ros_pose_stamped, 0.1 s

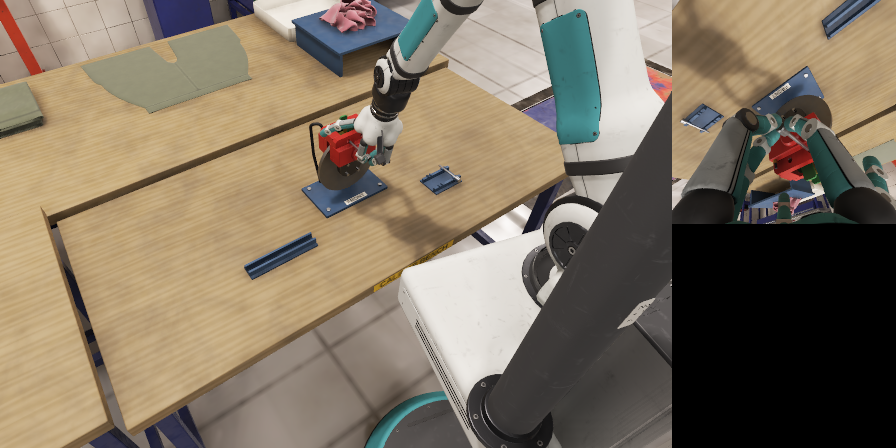R 599 88 222, 29 8 -95, 92 25 30, 150, tips 0 -18 147, 12 -3 149, 67 92 131, -69 95 130, -13 -3 150. Base. Camera -167 412 892, 64 -20 -74, -32 -95 -2
pose: {position: {x: 0.5987, y: 0.0877, z: 0.2217}, orientation: {x: 0.599, y: 0.786, z: 0.121, w: 0.093}}
gripper: {position: 0.1502}
thumb: {thumb_x: 0.0000, thumb_y: -0.0184, thumb_z: 0.1470}
index: {index_x: 0.0124, index_y: -0.0027, index_z: 0.1492}
middle: {middle_x: 0.0671, middle_y: 0.0923, middle_z: 0.1313}
ring: {ring_x: -0.0685, ring_y: 0.0946, ring_z: 0.1297}
little: {little_x: -0.0130, little_y: -0.0033, little_z: 0.1500}
base: {forward: 0.0000, left: 0.0000, turn_left: 0.000}

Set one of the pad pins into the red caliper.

pose: {position: {x: 0.6010, y: 0.0893, z: 0.2227}, orientation: {x: 0.599, y: 0.786, z: 0.120, w: 0.093}}
gripper: {position: 0.1505}
index: {index_x: 0.0039, index_y: -0.0018, index_z: 0.1453}
middle: {middle_x: 0.0687, middle_y: 0.0946, middle_z: 0.1288}
ring: {ring_x: -0.0686, ring_y: 0.0949, ring_z: 0.1295}
little: {little_x: -0.0032, little_y: -0.0019, little_z: 0.1454}
